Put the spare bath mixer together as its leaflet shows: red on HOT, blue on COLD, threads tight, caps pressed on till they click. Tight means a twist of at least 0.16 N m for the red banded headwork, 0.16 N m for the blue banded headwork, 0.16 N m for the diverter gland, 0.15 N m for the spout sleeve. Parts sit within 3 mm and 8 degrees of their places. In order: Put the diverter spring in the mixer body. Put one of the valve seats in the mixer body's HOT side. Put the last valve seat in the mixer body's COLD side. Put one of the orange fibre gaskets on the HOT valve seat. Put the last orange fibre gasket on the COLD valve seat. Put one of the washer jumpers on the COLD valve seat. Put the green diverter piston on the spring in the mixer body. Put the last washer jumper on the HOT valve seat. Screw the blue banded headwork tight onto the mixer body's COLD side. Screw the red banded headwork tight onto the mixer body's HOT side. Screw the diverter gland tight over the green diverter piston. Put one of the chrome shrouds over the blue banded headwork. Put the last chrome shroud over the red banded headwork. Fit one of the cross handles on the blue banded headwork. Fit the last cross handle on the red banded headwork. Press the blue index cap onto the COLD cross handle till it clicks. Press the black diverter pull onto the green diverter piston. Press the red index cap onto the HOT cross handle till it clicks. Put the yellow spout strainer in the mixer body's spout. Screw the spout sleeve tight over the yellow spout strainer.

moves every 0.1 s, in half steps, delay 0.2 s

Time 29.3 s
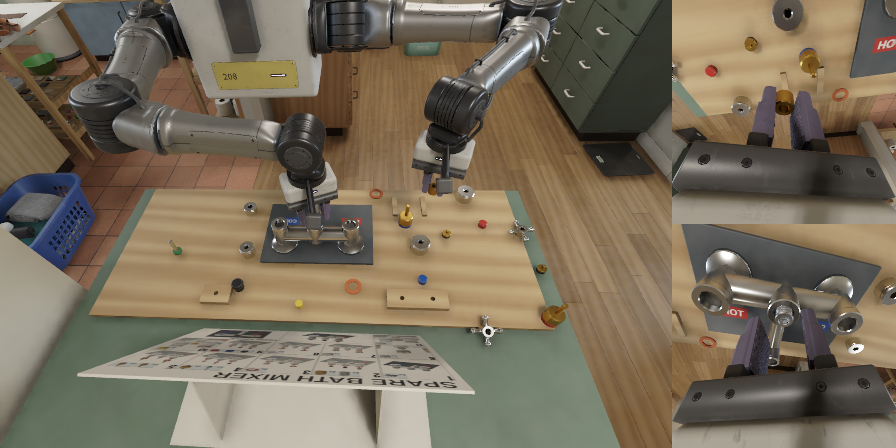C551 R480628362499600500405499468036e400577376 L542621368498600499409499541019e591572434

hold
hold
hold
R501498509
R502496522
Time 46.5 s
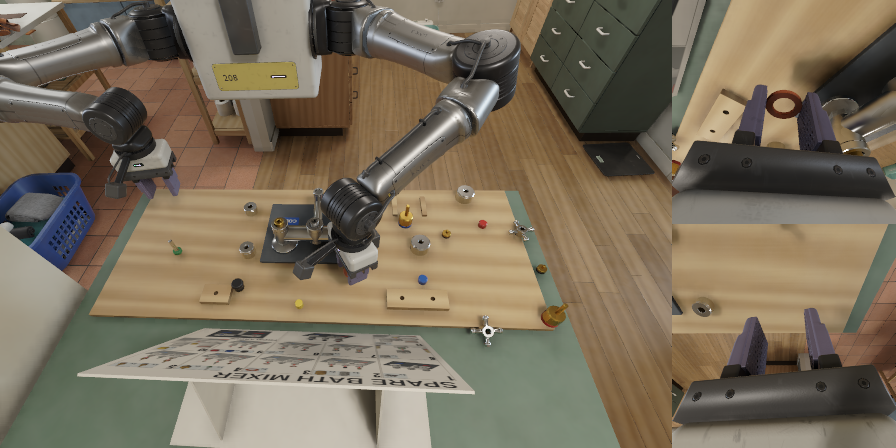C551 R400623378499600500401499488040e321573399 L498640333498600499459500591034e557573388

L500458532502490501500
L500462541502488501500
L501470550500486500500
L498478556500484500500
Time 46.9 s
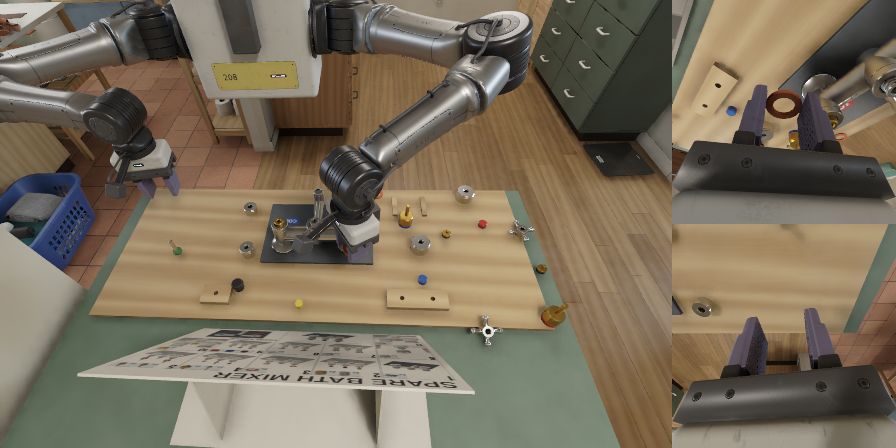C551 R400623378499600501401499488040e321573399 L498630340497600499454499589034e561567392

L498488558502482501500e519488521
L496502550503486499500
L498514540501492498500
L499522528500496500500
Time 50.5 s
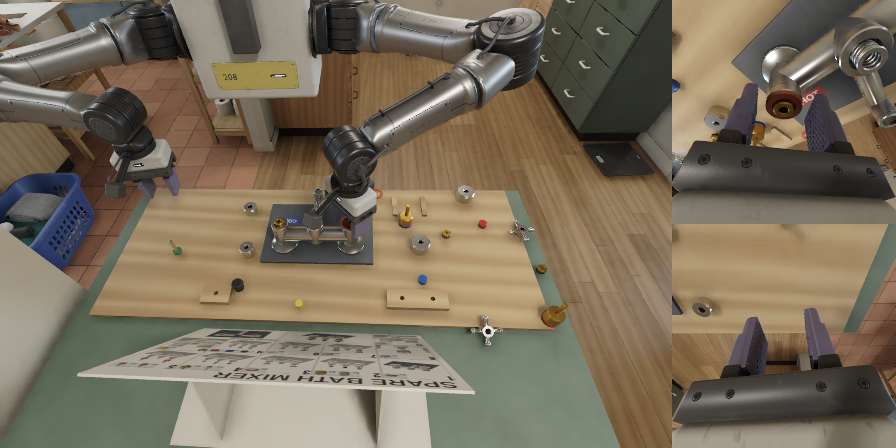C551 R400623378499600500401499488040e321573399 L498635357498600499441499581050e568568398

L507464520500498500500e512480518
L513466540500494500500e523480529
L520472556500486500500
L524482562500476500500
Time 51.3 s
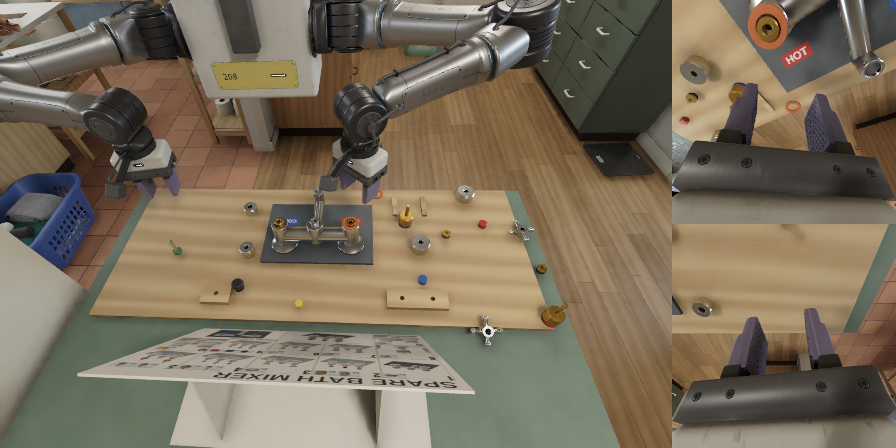C551 R400624378499600501401499488040e321573399 L504625372498600499428499570050e577565409

L523520553503466499500
L527528555502468501500
L527540555500470500500
L525552549500476500500
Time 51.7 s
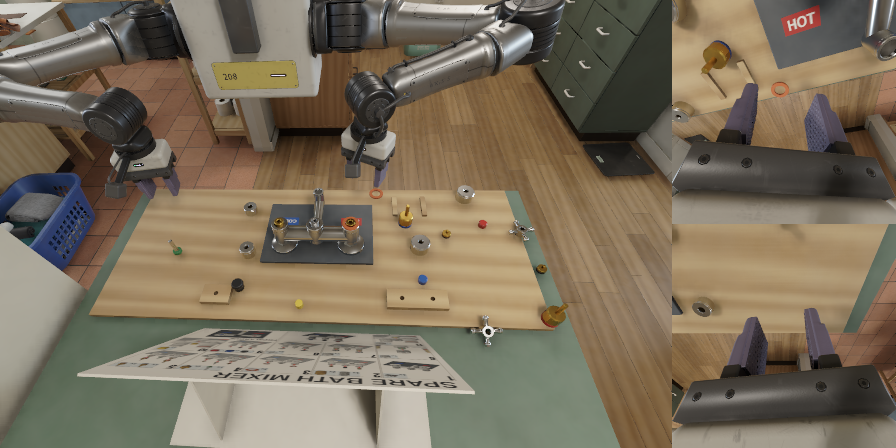C551 R400623378499600500401499488040e321573399 L510627384499600499413499549050e583568418

L517546531502486501500
L508522512
L502504501
hold
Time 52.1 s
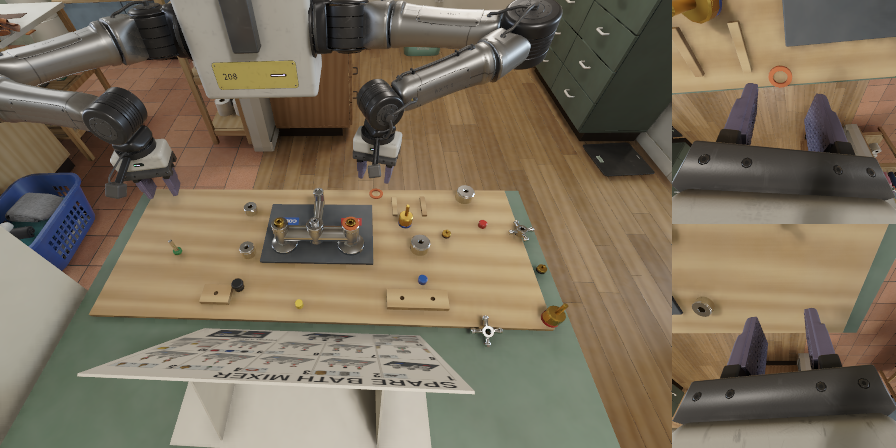C551 R400623379499600501401499488040e321573399 L515637394498600499406499533050e588575427

hold
hold
L500502500e497492497
R500502500 Le497488497
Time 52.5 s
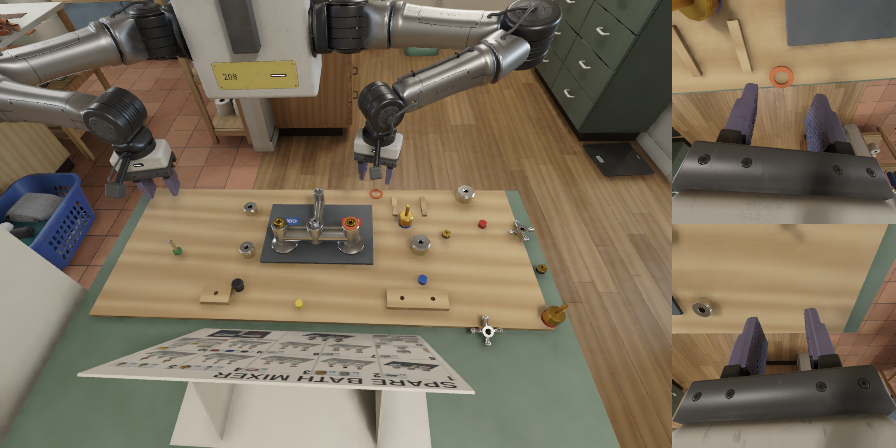C551 R400623378499600500401499488040e321573399 L515637394498600499406499533050e589575428

Re500488500 Le498486495
Re501482498 L500500500e498484495
Re501482498 Le497476492
Re501488498 Le498478490
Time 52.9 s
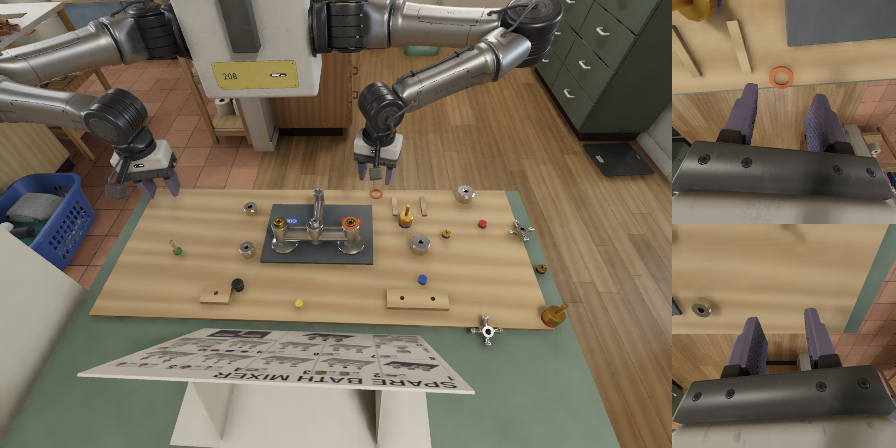C551 R400624379499600501401499488040e322572399 L515637394498600499406499533050e588573427

Re501482498 Le496474490
Re501482498 Le496474490
Re501486498 Le496478490
Re501484498 Le496476490
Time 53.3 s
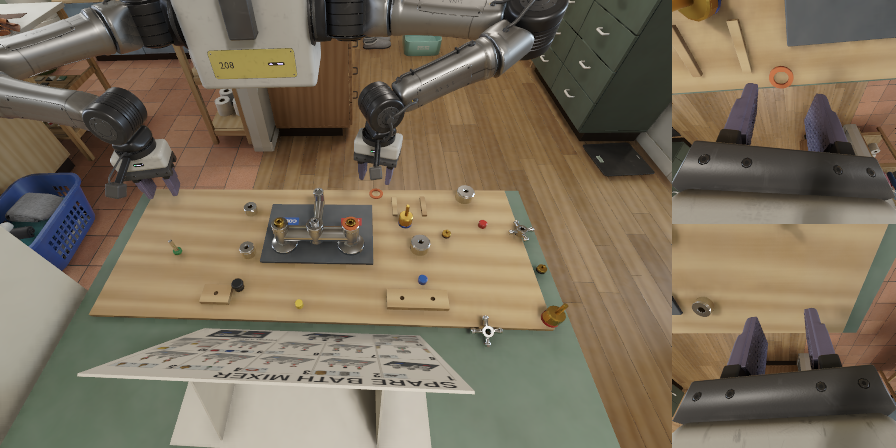C551 R400624378499600501401499488040e322568399 L515637394498600499406499533050e588568425

R500498500e501484498 L500498500e497480492
Re500490500 Le498486495
hold
hold
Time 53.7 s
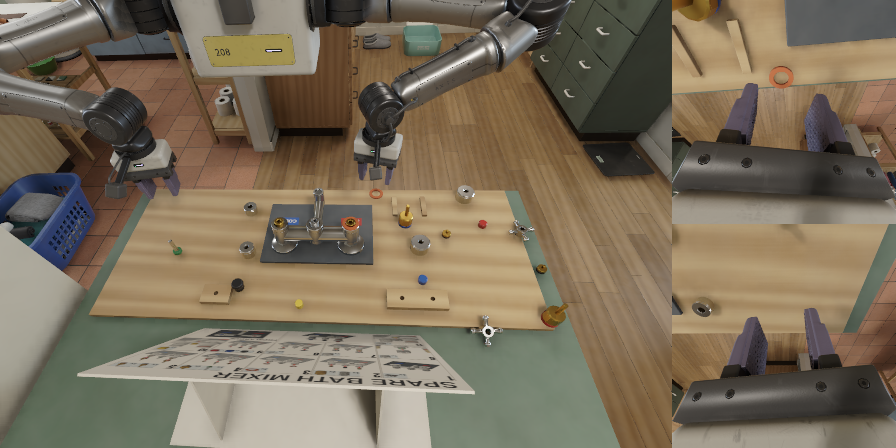C551 R400624378499600500401499488040e322565398 L515637394498600499406499533050e587563423

hold
hold
hold
L502508501500500500495
L503516503
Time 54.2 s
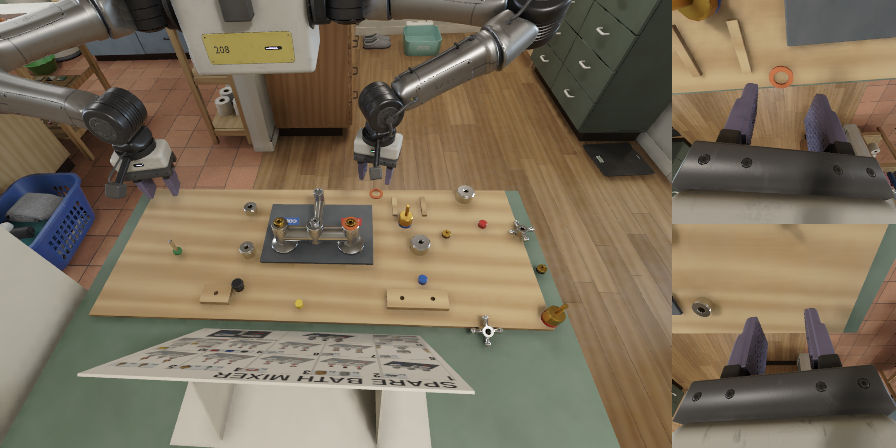C551 R400624378499600500401499488040e322564398 L515637394498600499406499533050e586562423

L503526508
L504532510498498499500
L505540513
L504542512e499528502
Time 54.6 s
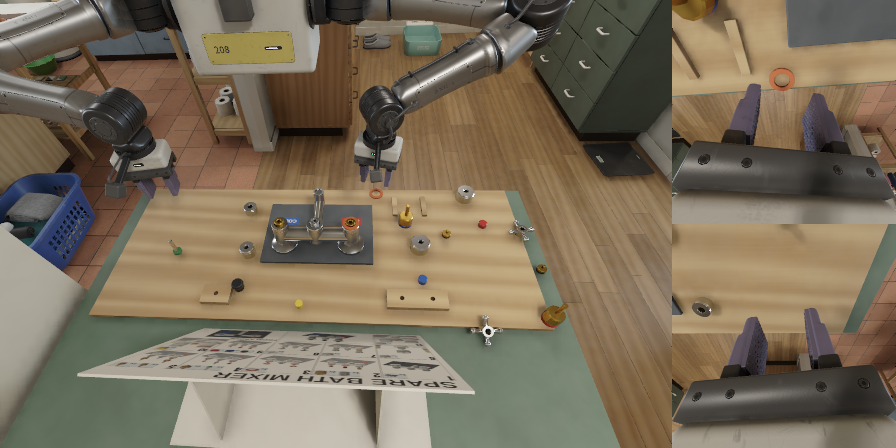C551 R400623378499600500401499488040e322564398 L516641395498600499406499533045e586564423

L501538509e498526499
L500532506500500500503e496524498
L501522503e497518501
L502514501e500516504
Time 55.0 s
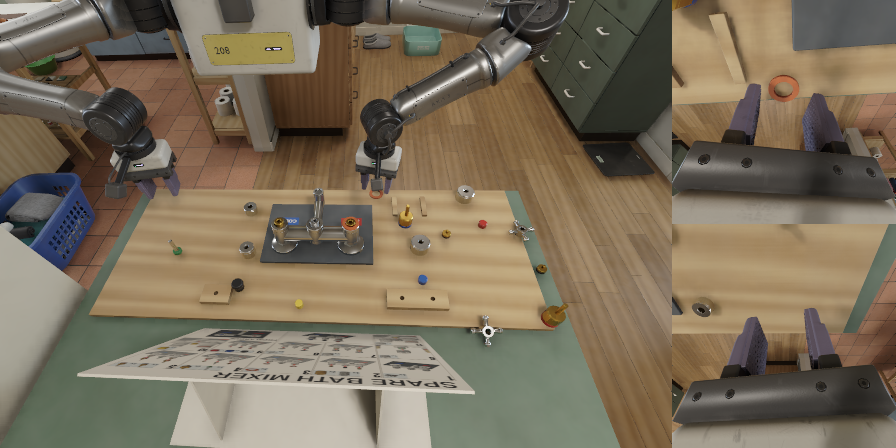C551 R400623378499600500401499488040e322564398 L517649397499600498405499532045e586569423

hold
L500500500498500499496
hold
hold
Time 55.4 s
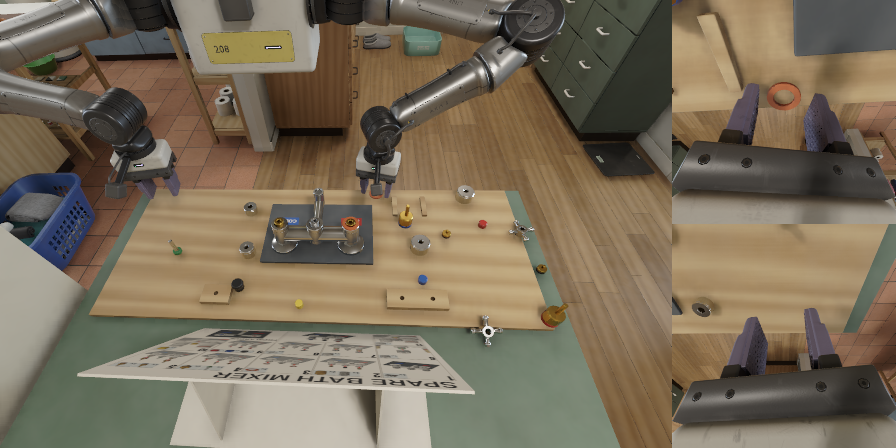C551 R400624378499600501401499488040e322564398 L517653398499600498405499532048e586572423

L500500500500500500506
hold
hold
L500504500
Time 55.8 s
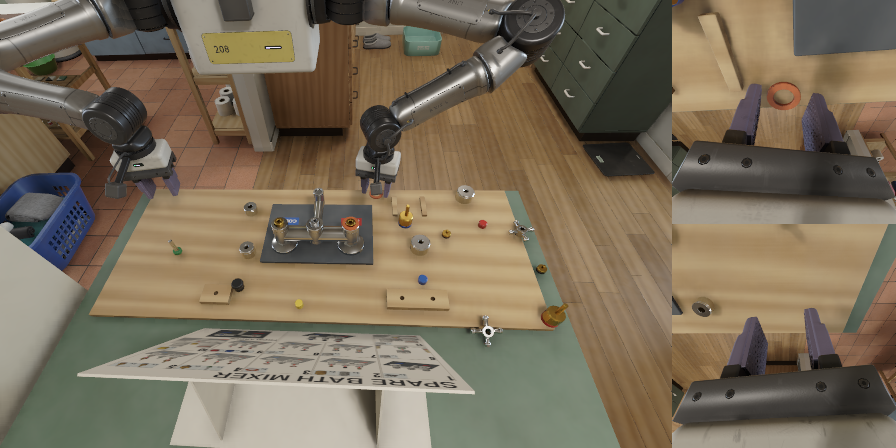C551 R400623378499600500401499488040e322564398 L517653397499600498405500532044e586572423

L500508500502500501500
L499510502
L499512502
L501510503
L502508501
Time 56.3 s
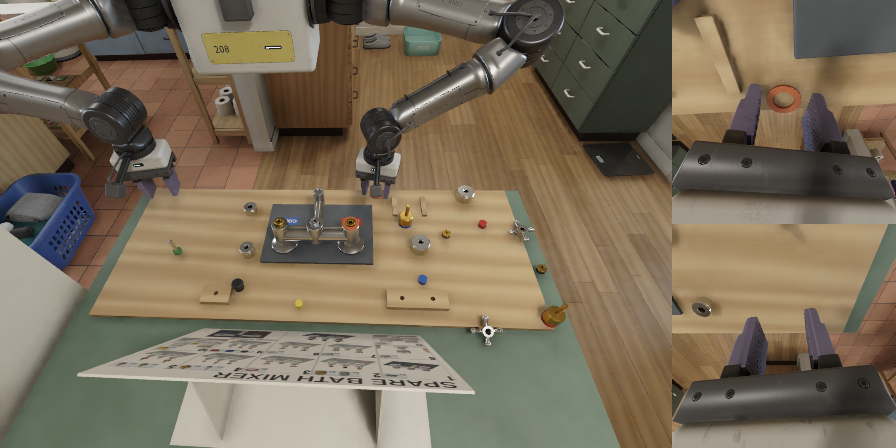C551 R400623378499600500401499488040e322564398 L517654398499600498405499532044e586572423

hold
L500504500
L500502500
hold
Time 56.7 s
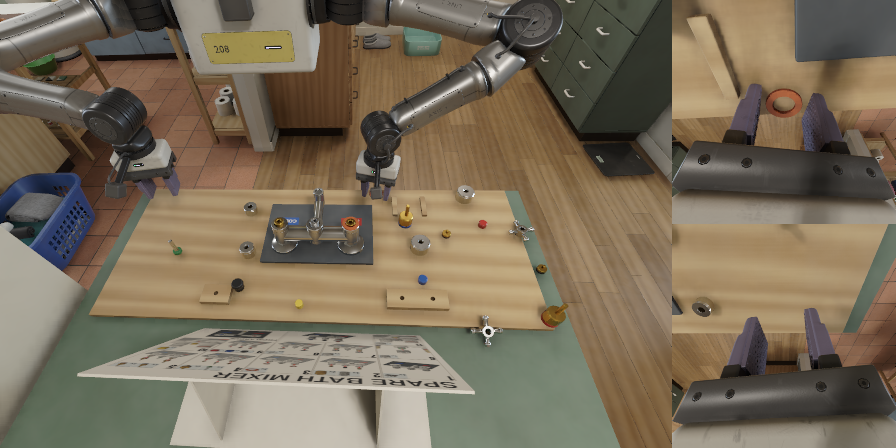C551 R400623378499600500401499488040e322564398 L517656398499600498405499532044e586573422

hold
L500502500502500501495
hold
L500502500500500500500
L499502502500500500495
hold
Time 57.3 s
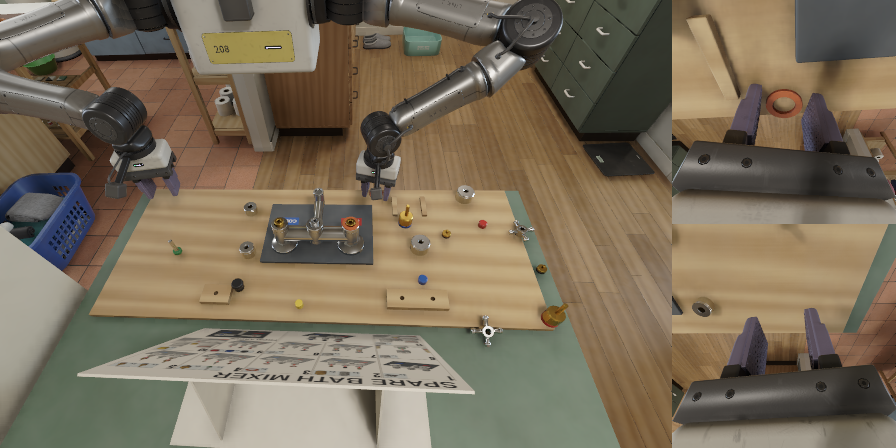C551 R400623378499600500401499488040e322564398 L517656398499600499405499532040e586573422

L500502500500500500495
hold
L500502500500500500495
hold
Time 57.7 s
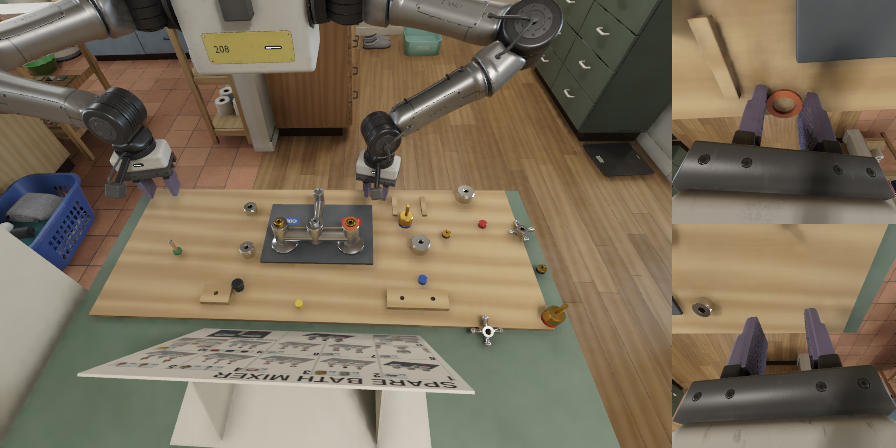C551 R400623378499600500401499488040e322564398 L517656398499600499405499532034e586573422

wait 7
L500496500
L500490500
L499482497
L500476496
L499468491
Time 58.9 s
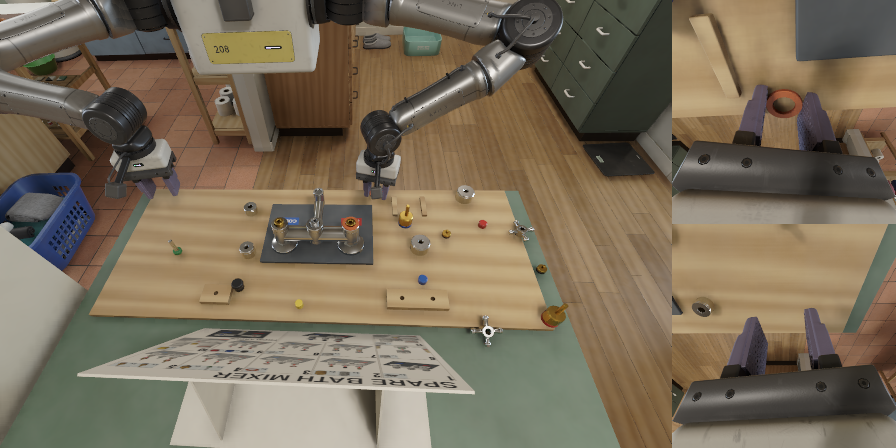C551 R400623378499600500401499488040e322564398 L517655398499600499405499532034e586573423

L496462488
L494456478
L491454470
L484454465
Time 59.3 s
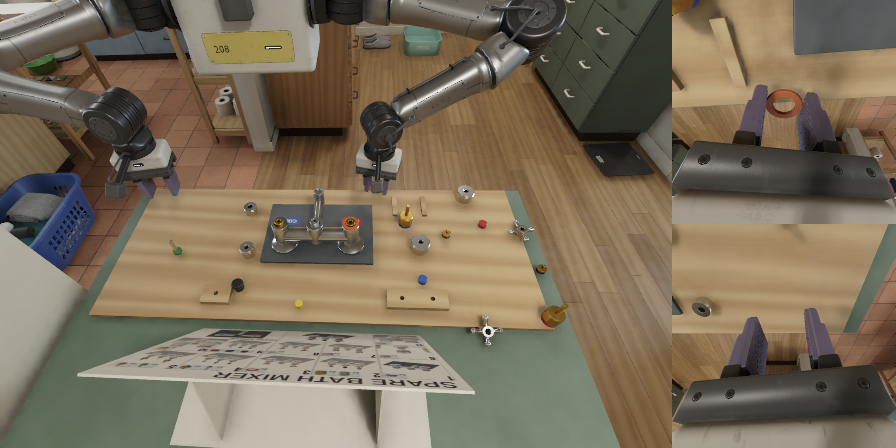C551 R400623378499600500401499488040e322564398 L517648396499600499405499532034e587570424

L476454464
Re498500499 L468456463e478476458
L464460461
L461464460
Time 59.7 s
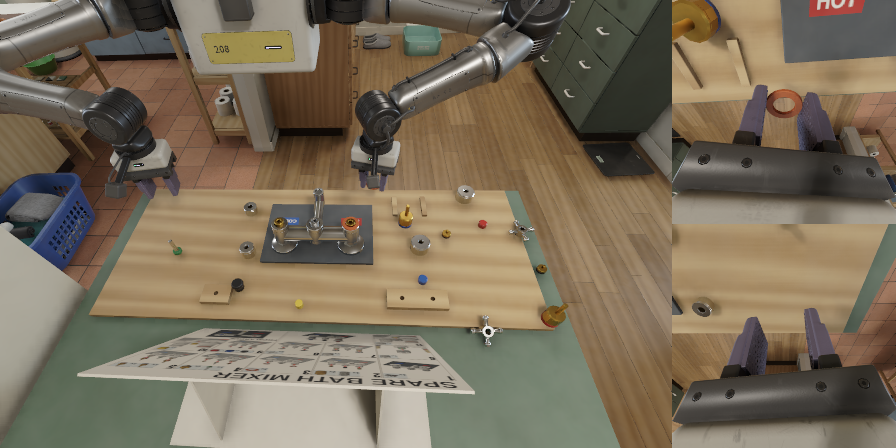C551 R400623378499600500401499488040e322564398 L513638389499600499405499532034e585567420

L457470463
L456474466
L453476467
L448478468
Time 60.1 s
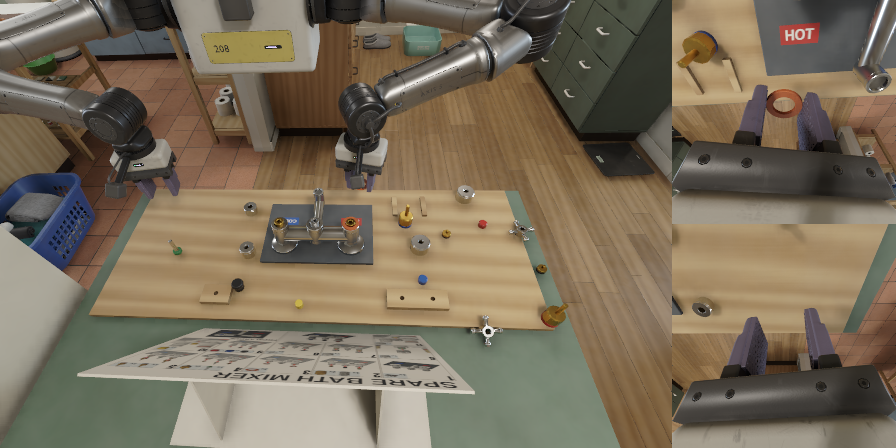C551 R400623378499600500401499488040e322564398 L505630381499600499405500532034e578562409

L444482468e453482448
L443486470
L445488471
L444492472
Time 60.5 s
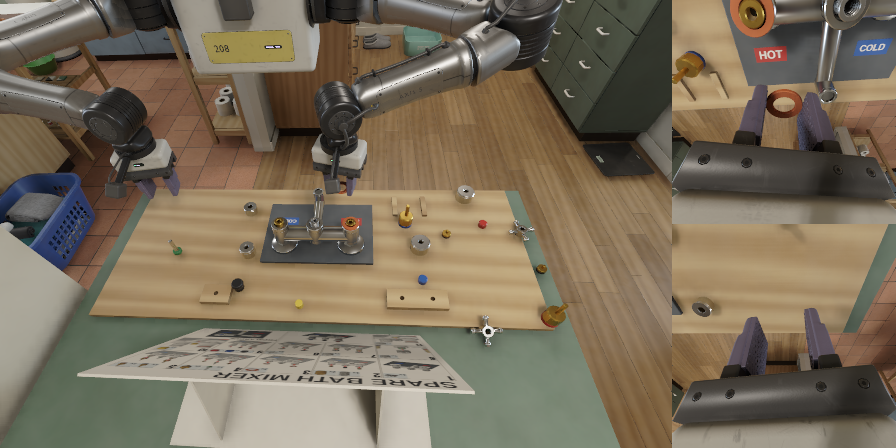C551 R400623378499600500401499488040e322564398 L494625374499600499405499532034e569559398

L444494472
L442498472
L444502474
L444508479
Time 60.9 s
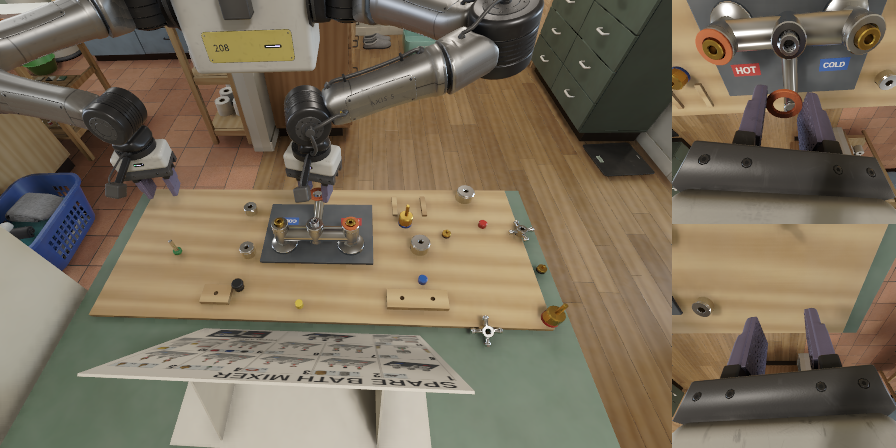C551 R400623378499600500401499488040e322564398 L482623367499600499405500532034e558558388

L448514480
L453520483e454506474
L460522486
L472524488
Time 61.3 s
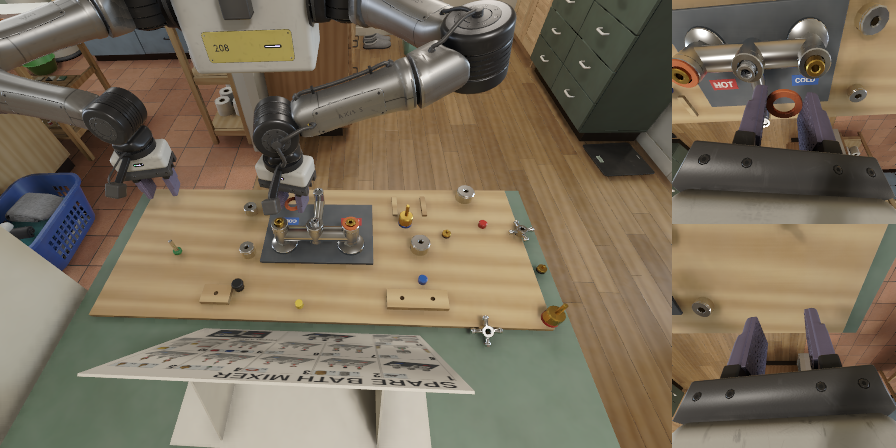C551 R400623378499600500401499488040e322564398 L469625362499600499405500532034e546560381

L483528493
L493522497
L496514498
hold
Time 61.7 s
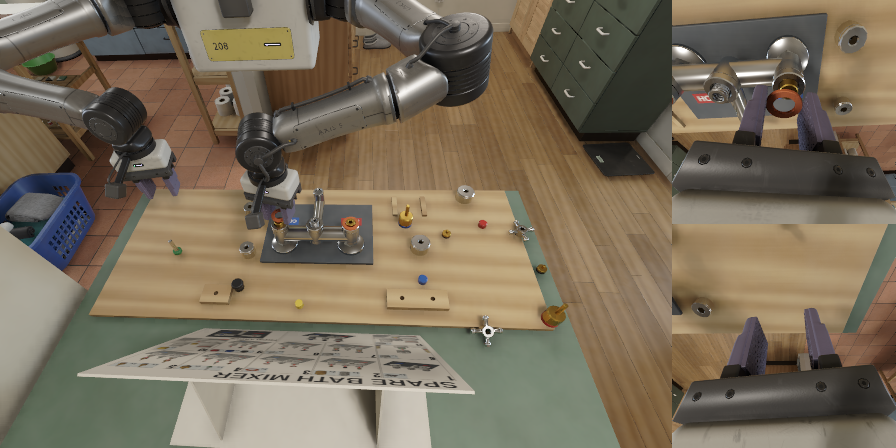C551 R400623378499600500401499488040e322563398 L463630360499600499405499532034e540563378

L500502500
hold
hold
L500502500
L498504499
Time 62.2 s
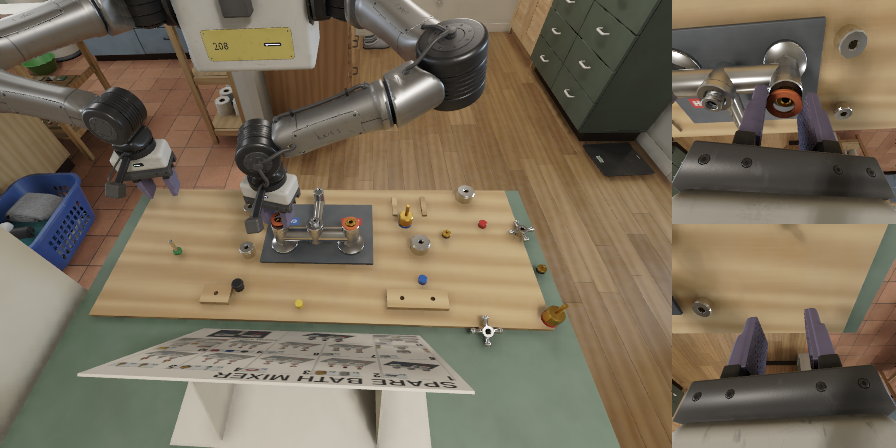C551 R400623378499600500401499488040e322563398 L462632360499600499405499532034e539564377

L498506499
L498506499
L500506500
L500508500
